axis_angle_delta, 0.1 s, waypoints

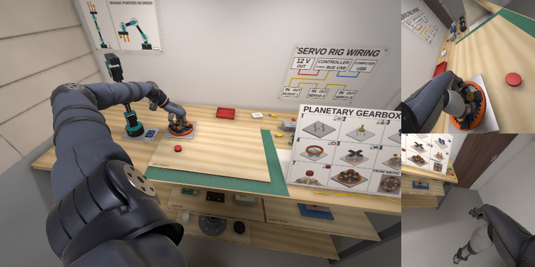R 388 -434 268, 0 0 -100, 100 0 0, 96, tips 15 -12 123, 21 106 124, 4 106 125, -13 107 122, -28 104 102. L 411 638 55, 0 0 -100, -85 53 0, 13, tips 13 -27 124, 15 -67 125, 7 -43 68, -10 -41 60, -22 -40 54. Base. Head 52 40. Camera 103 68 546, 47 60 -64, 79 -62 0

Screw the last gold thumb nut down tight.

right position: 0.0 0.0 0.0
left position: 0.0 -0.1 0.1; rotation: -0.01 0.00 1.00 35.9; gripper: 1.4; thumb: 0.1 0.1 0.0; index: 0.0 0.0 0.0; middle: -0.1 -0.1 0.5; ring: 0.1 0.2 0.5; little: 0.1 0.2 0.3
base: 0.0 0.0 0.0
